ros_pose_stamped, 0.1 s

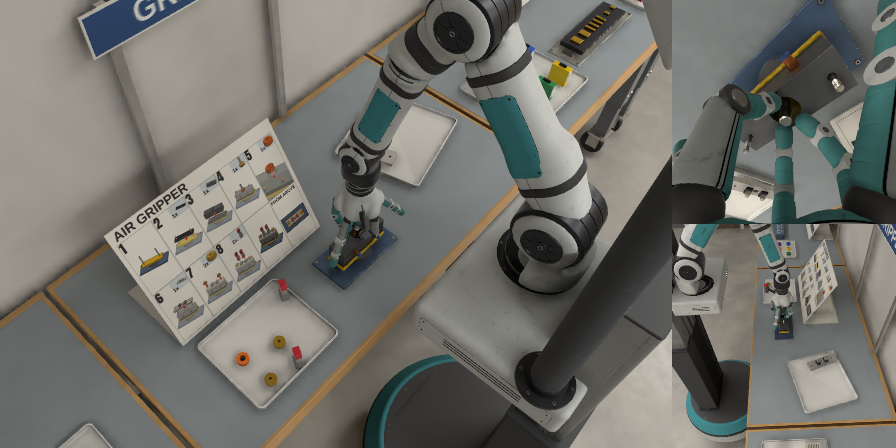R 432 34 95, 0 0 -100, 99 -11 0, 21, tips 0 -18 146, 101 -33 139, 11 16 146, -11 15 146, -102 -33 138. Base. Camera -55 656 1217, 38 -44 -81, -74 -67 1
pose: {position: {x: 0.4320, y: 0.0335, z: 0.0948}, orientation: {x: 0.746, y: 0.666, z: -0.001, w: 0.002}}
gripper: {position: 0.0211}
thumb: {thumb_x: 0.0000, thumb_y: -0.0179, thumb_z: 0.1463}
index: {index_x: 0.1013, index_y: -0.0328, index_z: 0.1388}
middle: {middle_x: 0.0115, middle_y: 0.0158, middle_z: 0.1461}
ring: {ring_x: -0.0107, ring_y: 0.0148, ring_z: 0.1463}
little: {little_x: -0.1023, little_y: -0.0329, little_z: 0.1383}
base: {forward: 0.0000, left: 0.0000, turn_left: 0.000}

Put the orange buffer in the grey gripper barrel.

pose: {position: {x: 0.4323, y: 0.0456, z: 0.1029}, orientation: {x: 0.746, y: 0.666, z: -0.001, w: 0.002}}
gripper: {position: 0.0400}
thumb: {thumb_x: 0.0000, thumb_y: -0.0282, thumb_z: 0.1467}
index: {index_x: 0.1097, index_y: -0.0356, index_z: 0.1319}
middle: {middle_x: 0.0175, middle_y: 0.0238, middle_z: 0.1461}
ring: {ring_x: -0.0167, ring_y: 0.0228, ring_z: 0.1463}
little: {little_x: -0.1113, little_y: -0.0359, little_z: 0.1303}
base: {forward: 0.0001, left: -0.0002, turn_left: 0.000}
